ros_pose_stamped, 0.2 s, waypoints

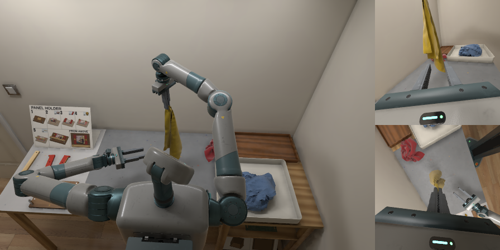R 641 60 499, -2 -6 -100, -82 57 -2, 2. L 542 207 214, 42 -90 -14, -90 -43 0, 44. Base. Camera -355 -85 1349, 71 2 -70, 5 -100 2
right_pose: {position: {x: 0.6412, y: 0.0602, z: 0.4988}, orientation: {x: 0.465, y: -0.885, z: 0.023, w: 0.026}}
right_gripper: {position: 0.0019}
left_pose: {position: {x: 0.5423, y: 0.2066, z: 0.2138}, orientation: {x: 0.639, y: -0.405, z: 0.552, w: 0.350}}
left_gripper: {position: 0.0438}
base: {forward: 0.0000, left: 0.0000, turn_left: 0.000}

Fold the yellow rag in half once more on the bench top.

right_pose: {position: {x: 0.6343, y: 0.0416, z: 0.4949}, orientation: {x: 0.458, y: -0.880, z: 0.085, w: 0.091}}
right_gripper: {position: 0.0000}
left_pose: {position: {x: 0.5424, y: 0.2068, z: 0.2135}, orientation: {x: 0.636, y: -0.408, z: 0.552, w: 0.352}}
base: {forward: 0.0000, left: -0.0003, turn_left: 0.000}
